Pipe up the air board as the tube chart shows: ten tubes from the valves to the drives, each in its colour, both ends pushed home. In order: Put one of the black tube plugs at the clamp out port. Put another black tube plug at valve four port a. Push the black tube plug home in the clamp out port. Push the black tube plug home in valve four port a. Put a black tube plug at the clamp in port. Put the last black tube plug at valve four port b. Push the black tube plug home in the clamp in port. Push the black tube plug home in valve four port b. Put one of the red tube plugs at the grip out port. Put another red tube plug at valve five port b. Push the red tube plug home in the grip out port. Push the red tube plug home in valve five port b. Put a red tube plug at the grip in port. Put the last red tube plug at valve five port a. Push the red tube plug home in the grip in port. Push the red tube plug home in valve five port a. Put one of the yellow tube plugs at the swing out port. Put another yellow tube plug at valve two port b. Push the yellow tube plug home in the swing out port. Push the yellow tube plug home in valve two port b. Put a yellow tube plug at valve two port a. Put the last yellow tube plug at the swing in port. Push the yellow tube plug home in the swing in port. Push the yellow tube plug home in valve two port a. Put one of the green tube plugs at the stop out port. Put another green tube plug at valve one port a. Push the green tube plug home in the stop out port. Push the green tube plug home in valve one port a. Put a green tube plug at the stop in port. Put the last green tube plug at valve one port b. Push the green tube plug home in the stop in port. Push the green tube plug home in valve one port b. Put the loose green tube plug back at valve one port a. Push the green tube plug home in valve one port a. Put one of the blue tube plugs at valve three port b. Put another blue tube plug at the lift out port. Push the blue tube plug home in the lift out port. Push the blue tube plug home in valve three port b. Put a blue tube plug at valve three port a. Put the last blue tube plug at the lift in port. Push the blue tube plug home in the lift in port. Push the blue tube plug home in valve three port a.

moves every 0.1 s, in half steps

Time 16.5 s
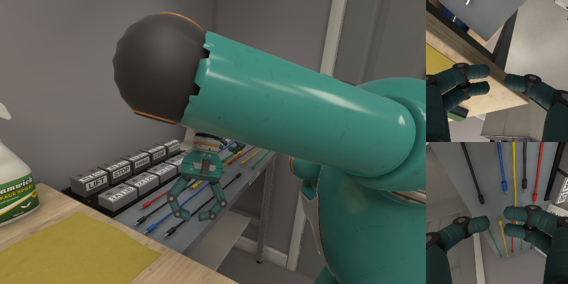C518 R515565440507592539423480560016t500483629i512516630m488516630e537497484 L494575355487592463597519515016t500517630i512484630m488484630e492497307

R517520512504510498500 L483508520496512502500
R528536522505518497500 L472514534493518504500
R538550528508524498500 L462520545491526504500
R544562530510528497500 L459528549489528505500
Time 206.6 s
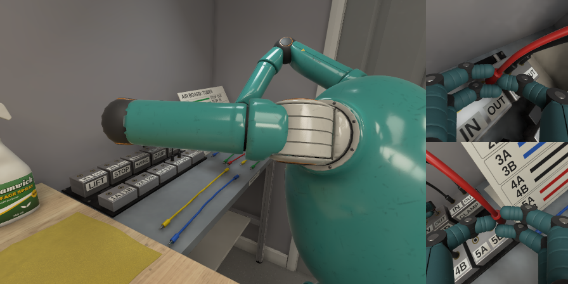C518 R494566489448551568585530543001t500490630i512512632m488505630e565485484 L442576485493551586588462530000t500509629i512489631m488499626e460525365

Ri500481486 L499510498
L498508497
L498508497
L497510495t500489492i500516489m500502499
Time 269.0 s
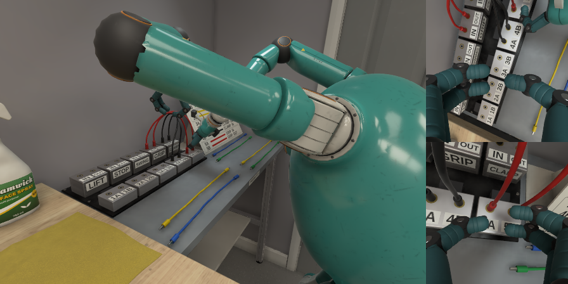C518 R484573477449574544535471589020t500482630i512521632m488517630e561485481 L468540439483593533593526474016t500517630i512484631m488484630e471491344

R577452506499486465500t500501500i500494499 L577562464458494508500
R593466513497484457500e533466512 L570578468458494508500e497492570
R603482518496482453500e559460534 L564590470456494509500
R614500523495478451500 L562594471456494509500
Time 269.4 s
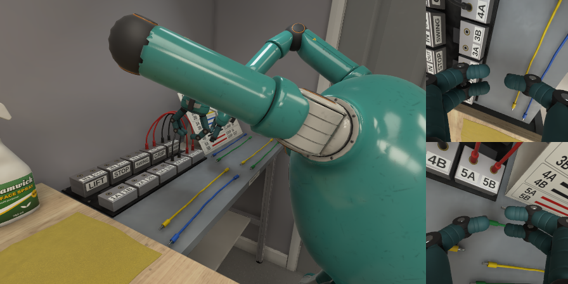C518 R504566480469588537512465593016t500483630i512516631m488516630e573473487 L483557431476597501593523471016t500517630i512484631m488484630e470490359

R615508525497478450500 L560590472460496508500
R619524525496480448500 L552584474464496506500
R618522523496480448500 L541566479471496506500
R618522523497480450500 L529548486479496504500
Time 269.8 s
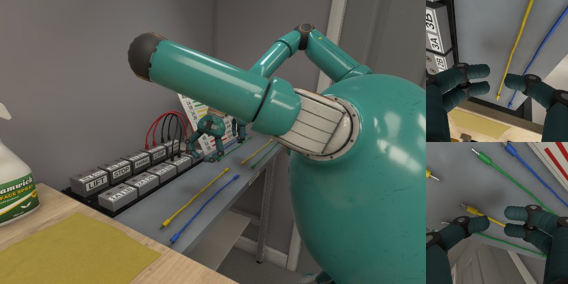C518 R530570484496595531485468594016t500483630i512516631m488516630e584472496 L493573425471593477592521468016t500517630i512484631m488484630e470495378

R615522522498480452500e525504522 L520532490487498501500
R604522520497482454500e517504515 L511516495
R587518514497484462500 L503506498498500501500
R561512511499490472500
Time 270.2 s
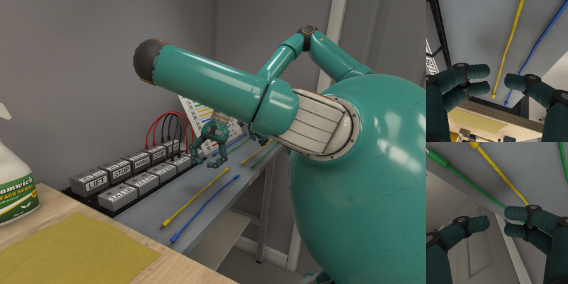C518 R552574488520593531464478591016t500483630i512516631m488516630e588473500 L495576424471592473592520468016t500517630i512484631m488484630e471497383

R540508508498494482500
R519504504499496491500
hold
hold
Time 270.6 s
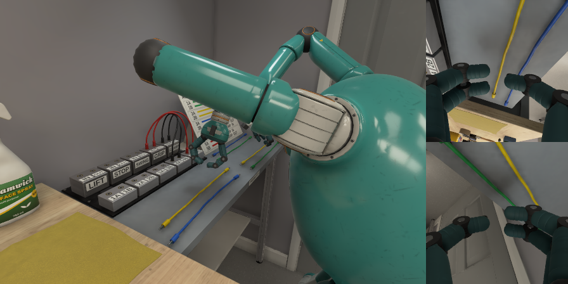C518 R555575489525592531461480590016t500483630i512516631m488516630e589474501 L495576424471592473592520468016t500517630i512484631m488484630e471497383

hold
B500499505
B501494518
B502488536
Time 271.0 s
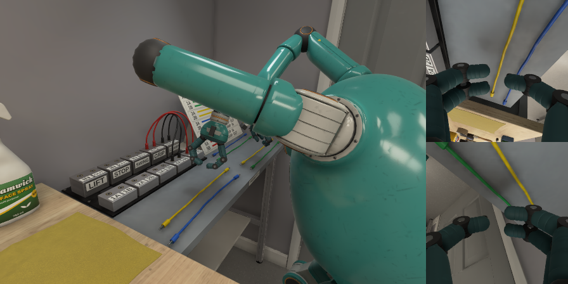C518 R553575488524592532458480588016t500483630i512516631m488516630e587474502 L495576422472592472594520471016t500517630i512484631m488484630e472497381

B503484551
B503481560
B504481560
B503483552
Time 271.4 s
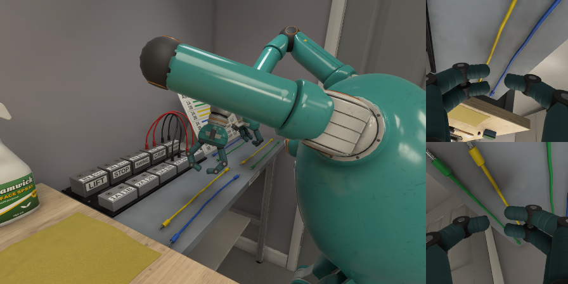C518 R541575487518592536443480580016t500483630i512516631m488516630e573474505 L496576411477592468597520487016t500517630i512484631m488484630e479497367

B502488538
B501494520
R501500497
hold
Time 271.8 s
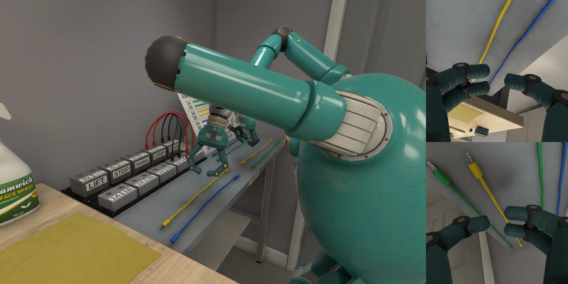C518 R537575486516592536439480577016t500483630i512516631m488516630e566474506 L496576408479592467598520493016t500517630i512484631m488484630e483497362

hold
hold
hold
hold
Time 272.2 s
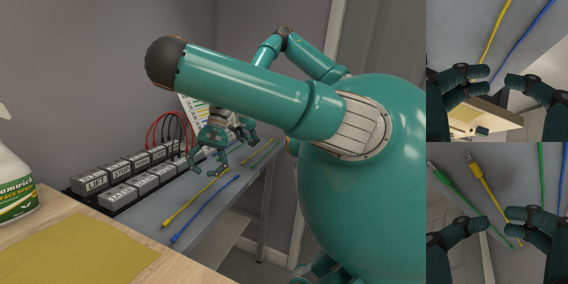C518 R538575486516592536439480577016t500483630i512516631m488516630e567474506 L496576408478592466598520492016t500517630i512484631m488484630e483497362

R491502490502500499500 L493502490
R481506481 L482506476498498501500
R468510464503502497500 L468510457494496502500
R456512451507502496500 L455512443493494504500
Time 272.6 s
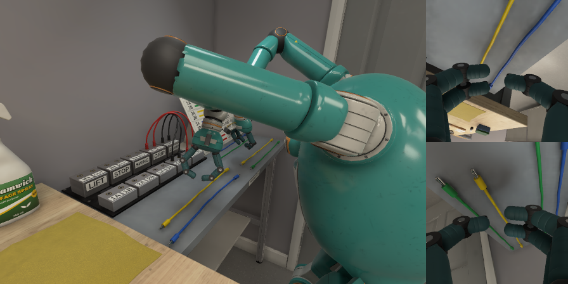C518 R533576480518591538439479577016t500483630i512516631m488516630e562475502 L491577401478591464598521494016t500517630i512484631m488484630e483498357

R443518438510502497500 L444518427493494504500
R437522430510504497500e432532416 L439522416491494505500
R442526434509504495500 L443526423491494505500
R452528446508502498500 L452530437493494504500e505510455
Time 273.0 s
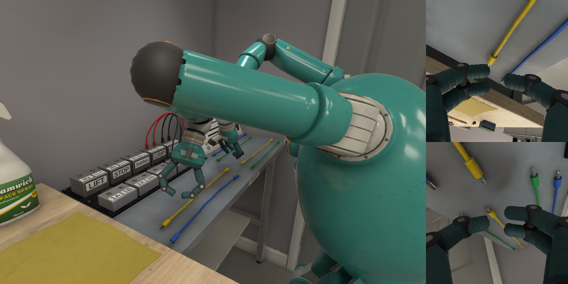C518 R521580468521588543440476577016t500483630i512516631m488516630e548483485 L480581386477588458597523497016t500517630i512484631m488484630e483500343

R468530464504500499500 L466530456e504510472
R479528479502500499500 L479528471496498501500
R491522490 L491522486
R498516499 L497516497
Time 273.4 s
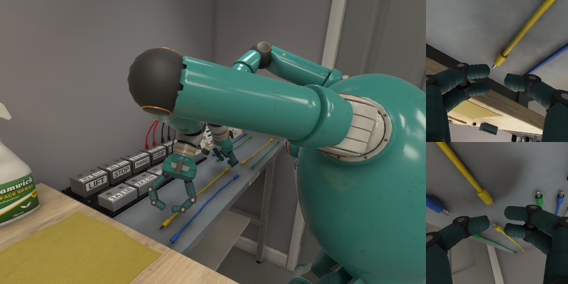C518 R517587462523586545440475576016t500483630i512516631m488516630e542490478 L475588379478587455597524498016t500517630i512484631m488484630e484503339

L501508502
R500502500
hold
L500500500
R500502500
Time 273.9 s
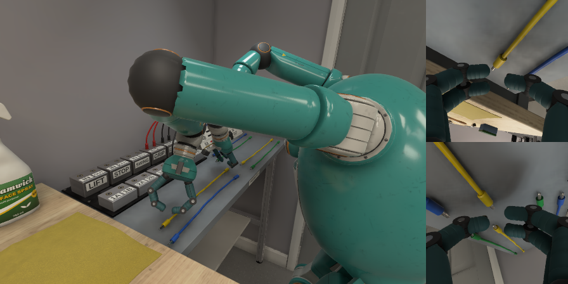C518 R516587462522586545440475576016t500483630i512516631m488516630e542490478 L475588379477586455597524498016t500517630i512484631m488484630e483503339

R501506498 L499506498
R502512493498502499500 L498514494
R500520487497504497500 L497522490500502500500
R502528487497502497500 L497528490
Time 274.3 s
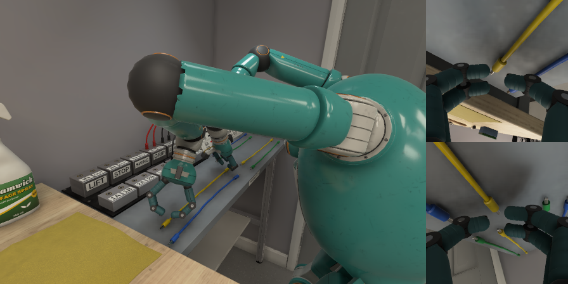C518 R517591460524587544441477578016t500483630i512516631m488516630e541493478 L475592378477586455597524497016t500517630i512484631m488484630e483505339

R501528491498502499500 L498528492
R501522496 L499522496
R499514498 L500514500
R500508500 L500508500
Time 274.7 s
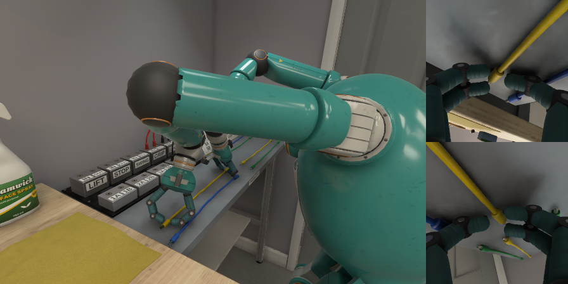C518 R517595459525587543442478578016t500483630i512516631m488516630e540496477 L474596377477586455597524497016t500517630i512484631m488484630e483507339

hold
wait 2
Lt500500499
hold
R500504500 L501504502
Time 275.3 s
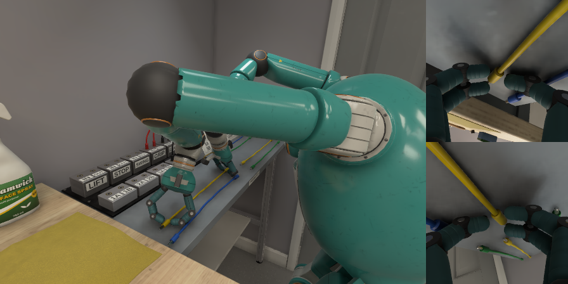C518 R517595459525587543442478578016t500483630i512516631m488516630e540497477 L474596377477587455597524497016t500517629i512484631m488484630e483507339

R500506500t500503500i500495500m500496501 L501506502t500497500i500505500m500504500
Rt500504500 Lt500496501m500505500
Ri500495500m500499500 Lt500496501i500505500m500505500
Rt500504500i500494500m500501500 L498504501501500502500t500496501i500505500m500501500
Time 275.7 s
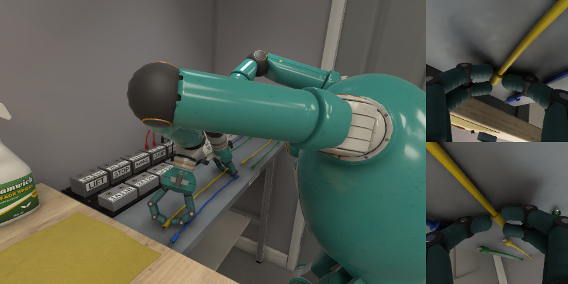C518 R517595459525587543442478578010t500486630i512512631m488514630e540497477 L475596377477587455597524497009t500514629i512488631m488487631e482508339

Rt500504500i500495500 Lt500502501i500505500m500499500
Rt500504500i500500499 Lt500503500i500505500
Rt500502498i500497498m500497499 Lt500498498i500502498m500503498
Rt500507494i500491495m500492496 Lt500496498
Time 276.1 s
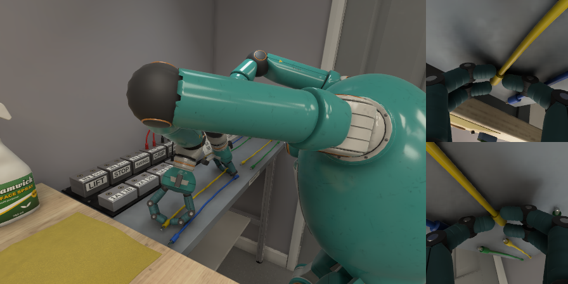C518 R517595459525587543442478578007t500489630i512512631m488515630e540497477 L474596377477587456597525497008t500514629i512491631m488487631e482508339

Rt500509492i500488494m500490495 Li500501499m500504498
Rt500509493i500489494m500492496 L499504498m500503499
Rt500510493i500488494m500495499 Lt500496498i500503499m500504499
Rt500510494i500486493m500499502
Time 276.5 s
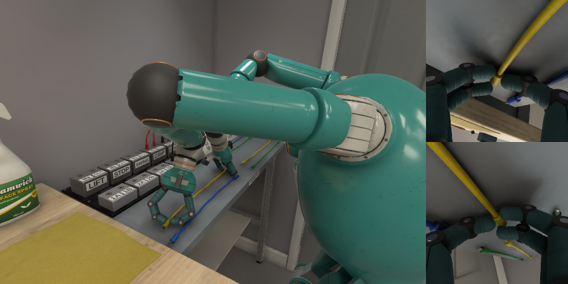C518 R517595459525587543442478578002t500490628i512511630m488506626e540497477 L475596377477587456597525497007t500513629i512490630m488488630e482508339

Rt500511493 Lt500495498
Rt500512492i500484492m500500502
Lt500494497i500504498m500505498
Rt500513491i500482491m500499501
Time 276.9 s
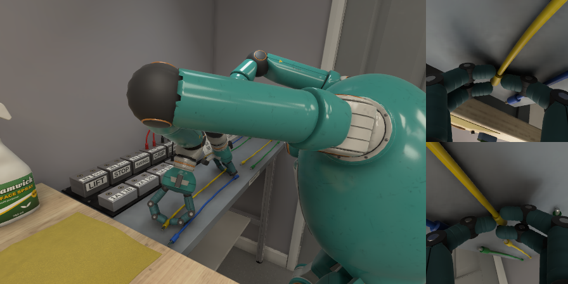C518 R517595459525587543442478578001t500490629i512511631m488505627e540497477 L475596377477587456597525497007t500513629i512490630m488488630e482508339

Lt500493497i500505498m500506498
Rt500514490i500481489m500498500
Lt500492495i500506497m500507497
R500498500499500498500 L500498500
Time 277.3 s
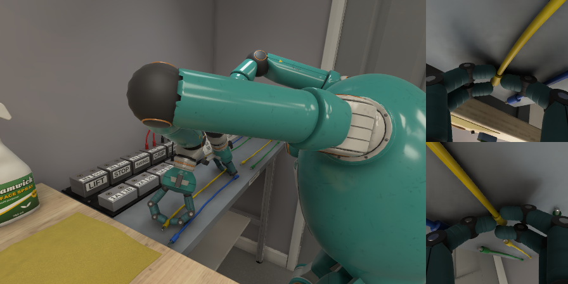C518 R517595459524587543442478578000t500491629i512511631m488504627e540497477 L475596377477587456597525497006t500513629i512490630m488488630e482508339

R500492500t500515488i500480487 L500492500
R501480502t500514490i500480488m500501502 L504478505t500490494i500508496m500508497
R506470506t500510492i500483490m500505504 L510468512500502500500t500490494i500510496m500504500
R516464518499498502500e520458519 L520462525502502499500t500490494i500511495m500504499
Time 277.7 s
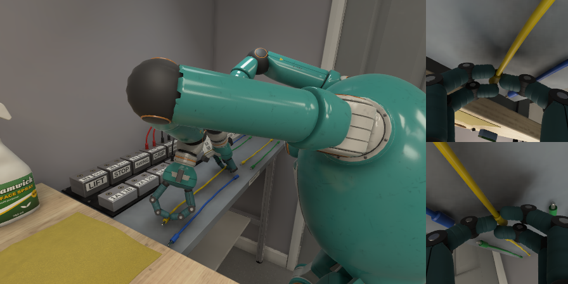C518 R517591460525587542442479578000t500491629i512512632m488503627e541494478 L475592379476587456597525496001t500511629i512489631m488496627e483506339

R526462532497498503500i500482489 L529460541503502497500t500489493i500513494
R538460549495498504500 L540460557505504496500t500488493i500514493m500503499
R548466563495498504500 L550464566507504496500e497478551
R555464569495496504500 L554464573507504496500
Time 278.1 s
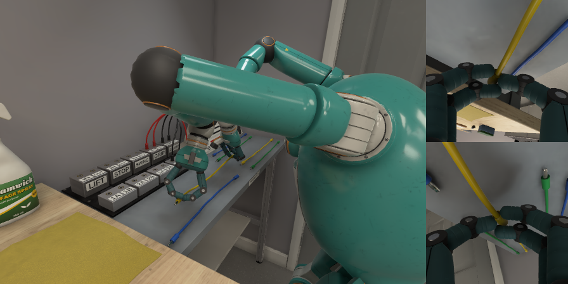C518 R525583469521589540441479578000t500491629i512512632m488504628e549483489 L483584390477589460597523495000t500510630i512489632m488498626e482501347

R557466568493496504500 L556464575507504496500t500491493
R550470562495498504500e565462562 L550468568507504496500t500494495i500512494m500499501
R543476552497498503500e558468547 L542474556505504496500t500493495
R530482537499498502500i500482488m500505504 L531482539503504497500
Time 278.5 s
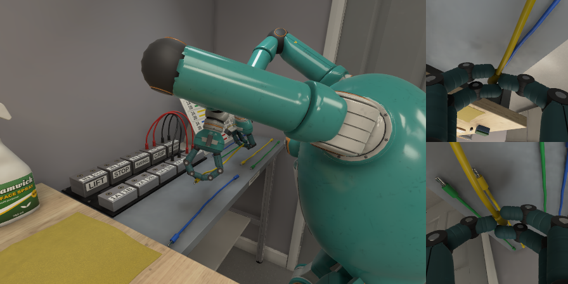C518 R536577483517591537440480577000t500491629i512512632m488504628e563475503 L494577405478591465598521493000t500510630i512489632m488498627e483498359

R520488523498498501500 L518488526t500491494i500513493m500501500
R510494512 L508494512502500499500t500489492i500515491m500502499
R503498503
Ri500481487m500506505 L500500500
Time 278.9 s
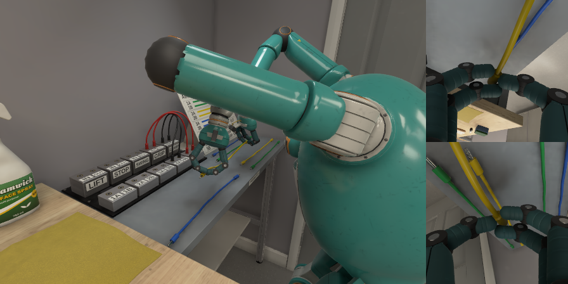C518 R539575486516592536439480577000t500491629i512512632m488504628e567474507 L497575408478592466598520492000t500510630i512489632m488499626e483497363

Lt500491493i500514492m500500501
Lt500493496i500512494m500498502
Lt500492495i500512493m500499501
Lt500491493i500514492m500500499
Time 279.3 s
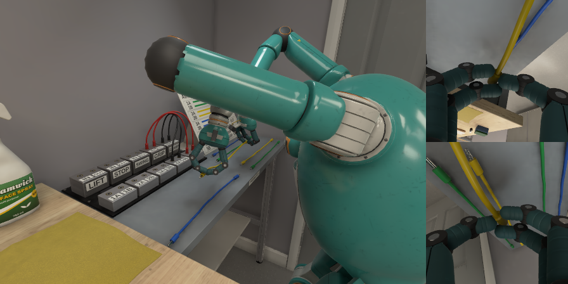C518 R538575486516592537439480577000t500491629i512512632m488504628e567474506 L497575408478592466598520492000t500510630i512489632m488499627e483497363

Lt500489492i500515491m500502499
hold
Ri500481486m500507506 Lt500491494i500514492m500500501
Lt500493495i500512493m500498501
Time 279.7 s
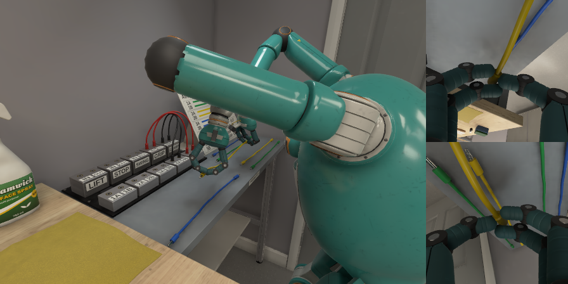C518 R538575486516592537439480577000t500491629i512512632m488505628e567474506 L497575408478592466598520492000t500510630i512489632m488499627e483497363

hold
Lt500491494i500514492m500500499
Lt500489492i500515491m500502499
hold
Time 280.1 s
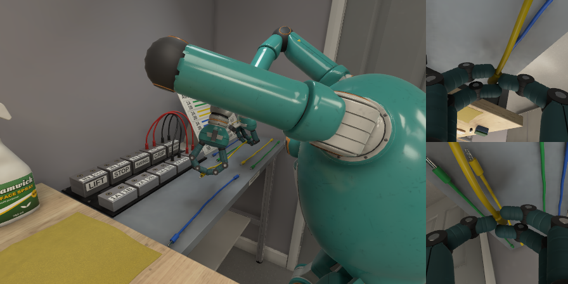C518 R538575486516592537439480577000t500491629i512512632m488505629e567474506 L497575408478592466598520492000t500510630i512489632m488499626e483497363

Lt500492494i500513492m500500501
Lt500494495i500512493m500498501
Lt500493495
Lt500491494i500514492m500499500
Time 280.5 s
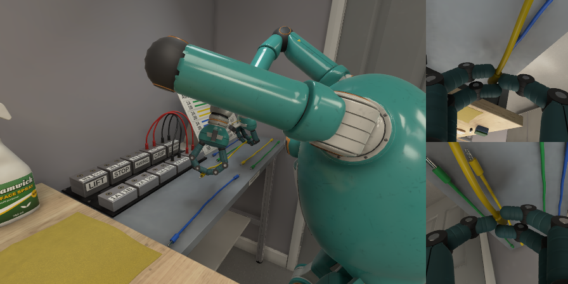C518 R538575486516592537439480577000t500491629i512512632m488505629e567474506 L497575408478592466598520492000t500510630i512489632m488499627e483497363

Ri500480485 Lt500489493i500515491m500501499
Lm500502499
R495500497499502502500 L495494504504500499500
R489498493496506507500 L488484510510498497500t500491494i500514492m500500501
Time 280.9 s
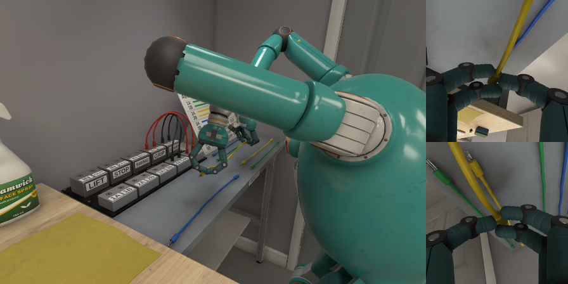C518 R538575486516592536440480578000t500491629i512512632m488505629e567474506 L496574409479592468598520493000t500510630i512489632m488499626e483497362

R481496487493510512500 L474466518518496497500t500494496i500512493m500498502
R473494479489514520500 L463448528527496494500m500498501
R463492474487520525500 L451432538537494491500t500492494i500514492m500499500
R455492468484522530500e509492501 L441420545545492490500t500490493i500515491m500501499e513480433
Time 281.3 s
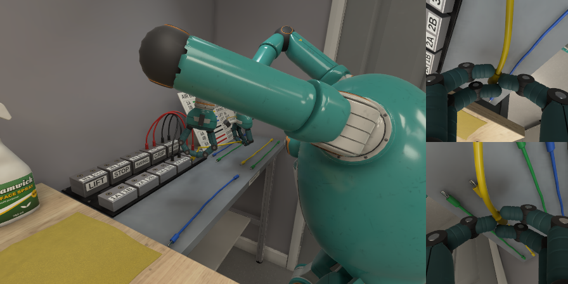C518 R532574481507596528452478585000t500491629i512512632m488505629e569473508 L489565415484598485599516500000t500510630i512489632m488499627e484494352

R451492465483524532500 L436412549547490490500t500489492i500515490m500502499e515480439
R451490463481526535500i500480484m500507505 L434410552550490491500
R451492465481526535500 L432416552550492491500t500488491i500517489
R451492465481526533500 L430418553549492489500t500490493i500516491
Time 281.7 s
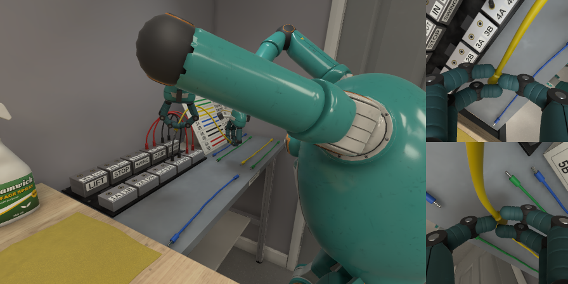C518 R520572473484598515477481596000t500491629i512512632m488505629e570472508 L473543428492597524599506512000t500510630i512489632m488499626e486492341

R451490463481524533500 L427428556549490489500t500491494i500514491m500499500
R451492463483524534500e494492487 L422444560550490491500t500490493i500516491m500501500
R451492463483526534500 L418464567551490490500t500488492i500517490m500502499
R451492463481526533500 L413480571551490490500t500486490i500518488m500504498
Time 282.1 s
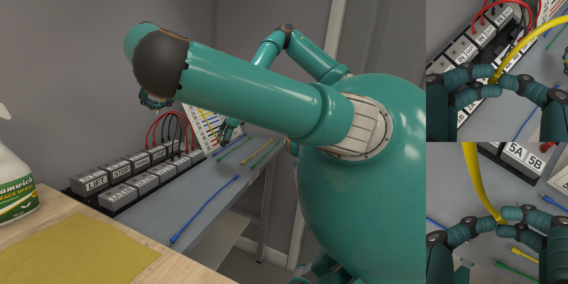C518 R508570464463592508500491600000t500491629i512512632m488505629e568471506 L456532442496582557598492519000t500510630i512489632m488500626e485497340

R451492463481526533500 L408490574550490491500t500485489i500519487m500504497e480548531
R451494463483526534500 L405496579550492491500e480554544
R453494462483526534500 L412504575547492490500t500483488i500519490m500505497e484558549
R451492463481526535500t500511491i500479483m500506505 L420512566543492491500e487566552
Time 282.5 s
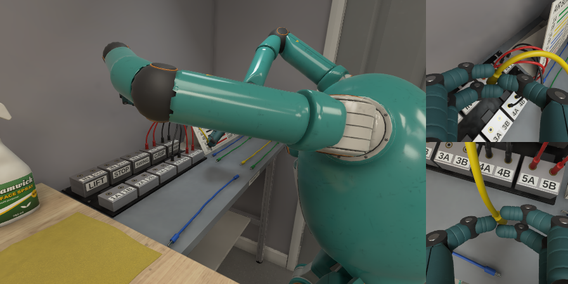C518 R499569458445583507518504598001t500491629i512512632m488505629e563475503 L438531457497561579596479520000t500509630i512489632m488500626e481508349

R450492461481526535500t500511492i500480484 L437522553536492493500
R450494461481526535500t500512490i500479482m500505504e456540480 L455544539525494494500
R453492462483524532500t500514489i500478481m500504504 L474554525516496497500t500485489i500519490m500505498
R460494466485520527500t500515488i500477480m500502503 L489566512t500487491i500517492m500503499
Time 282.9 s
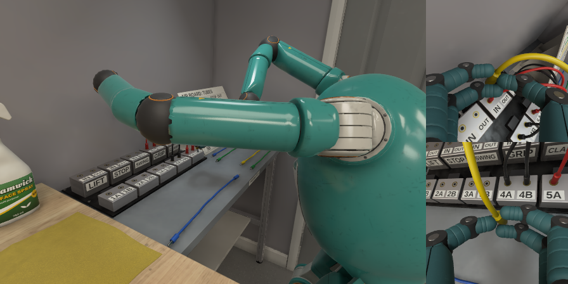C518 R486566449426567510534525591001t500491629i512512632m488505629e554483499 L427541466495544590594472519000t500508630i512489633m488500627e479521358

R470494476488516522500 L497572503502498501500t500486489i500518490m500504498
R480496483492510515500t500512491i500479483m500506505 L500576500t500489492i500516492m500502499
R489500491497506509500t500510492i500480484 L500576500t500491494i500513494m500499500
L501576502
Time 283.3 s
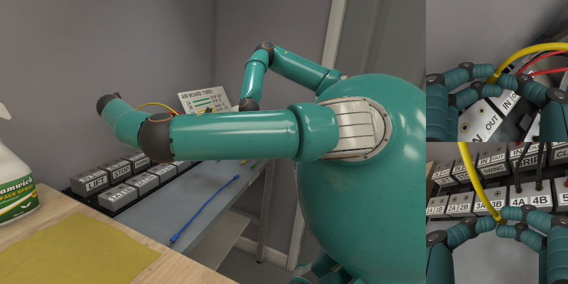C518 R482566446421560512538532587001t500491629i512512632m488505629e550489496 L427557466495544590594472519000t500509631i512489633m488500627e479530357

L501572502
L502560499
L500544500
L500530500
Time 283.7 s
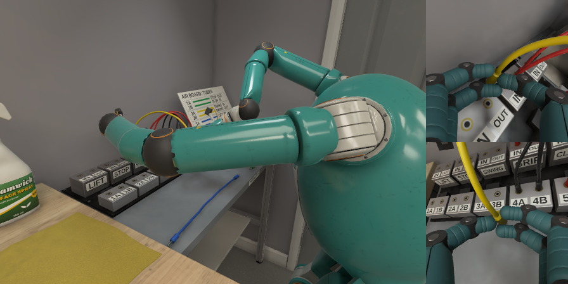C518 R482566446421560512538532587001t500491629i512511632m488505629e549489496 L427568466495544590594472519000t500509631i512489633m488499627e480538359

L500518500
hold
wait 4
L500498500
hold
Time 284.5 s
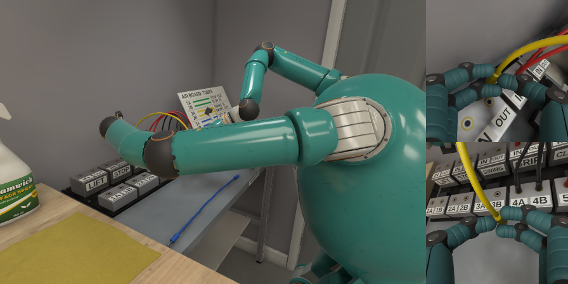C518 R482566446421560512538532587001t500491629i512511632m488505629e549489496 L427570466495544590594472519000t500509631i512489633m488499627e481539359

hold
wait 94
Rt500510493
hold
hold
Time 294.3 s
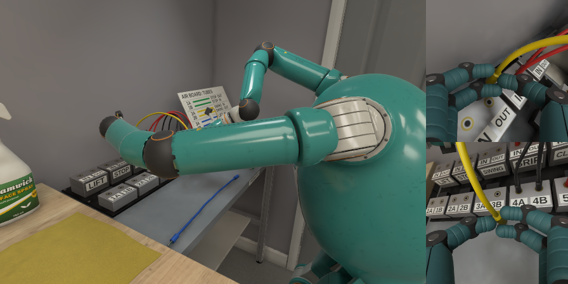C518 R482566446421560512538532587001t500491630i512511632m488505629e549489496 L427570466495544590594472519000t500509631i512489633m488499627e481539359

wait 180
Rt500509494
hold
hold
hold
hold
hold
hold
hold
hold
hold
hold
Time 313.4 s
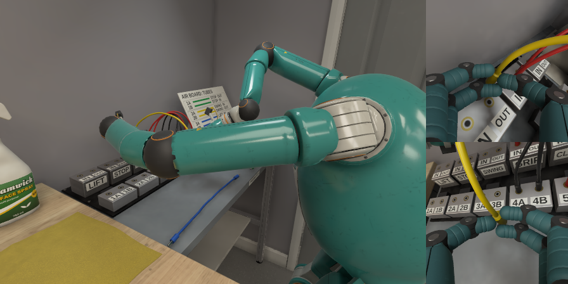C518 R482566446421560512538532587001t500491630i512511632m488505629e549489496 L427570466495544590594472519000t500509631i512489633m488499627e481539359

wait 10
L503502497501500498500
L506506494504500493500
L510512491505500490500
L511516488507500489500
